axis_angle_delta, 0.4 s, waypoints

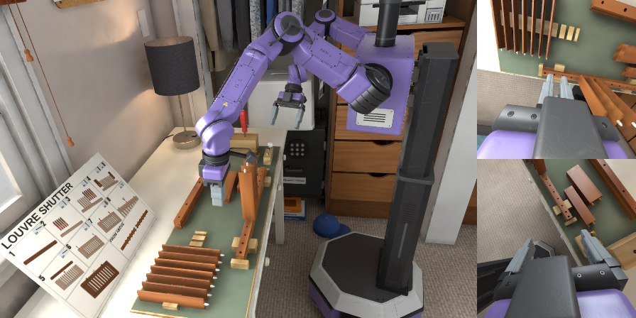R 372 78 201, 7 64 -77, 99 -12 -1, 94. L 392 598 208, 7 1 -100, 23 -97 0, 15. Base. Camera 5 1208 746, 40 -77 -50, -91 -41 -9

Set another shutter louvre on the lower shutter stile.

right position: 0.0 0.0 0.0; rotation: -0.52 -0.82 -0.23 0.1
left position: 0.7 3.5 -10.1; rotation: 0.23 -0.97 0.00 29.4
base: 0.0 0.0 0.0
